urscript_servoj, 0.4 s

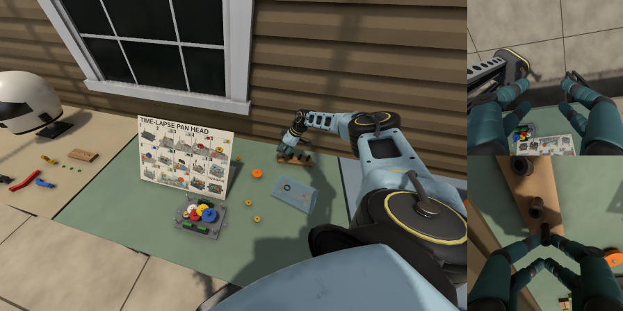R joints 75 63 -109 50 -59 53 31, 504 -542 62, 19 14 -97, -57 82 0, 8, tips 19 -11 131, 19 13 130, -19 5 128, -19 -7 128. L joints 95 120 -67 126 -75 113 44, 236 471 372, 0 0 -100, 82 57 0, 40, tips 19 28 131, 19 -28 131, -19 -28 131, -19 27 131. Torso joints 797. Base. Head -30 48. Camera 121 -40 675, 58 -33 -74, -50 -87 0
servoj([1.3049, 1.1010, -1.9076, 0.8640, -1.0302, 0.9253, 0.5358]) # right
rq_move(237) # right
set_thumb([0.019, -0.011, 0.131]) # right
set_index([0.019, 0.013, 0.130]) # right
set_middle([-0.019, 0.005, 0.128]) # right
set_ring([-0.019, -0.007, 0.128]) # right
servoj([1.6570, 2.0929, -1.1726, 2.2021, -1.3139, 1.9694, 0.7633]) # left
rq_move(164) # left
set_thumb([0.019, 0.028, 0.131]) # left
set_index([0.019, -0.028, 0.131]) # left
set_middle([-0.019, -0.028, 0.131]) # left
set_ring([-0.019, 0.027, 0.131]) # left
set_torso([0.797])
set_base([0.000, 0.000, 0.0000])
set_head([-0.5237, 0.8380])

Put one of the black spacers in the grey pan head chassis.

servoj([1.5265, 1.2249, -2.0018, 1.0868, -1.1450, 0.9878, 0.6795]) # right
rq_move(255) # right
set_thumb([0.019, -0.002, 0.127]) # right
set_index([0.019, -0.001, 0.125]) # right
set_middle([-0.019, -0.002, 0.125]) # right
set_ring([-0.019, 0.001, 0.125]) # right
servoj([1.6573, 2.0943, -1.1732, 2.2029, -1.3140, 1.9689, 0.7625]) # left
rq_move(163) # left
set_ring([-0.019, 0.029, 0.131]) # left
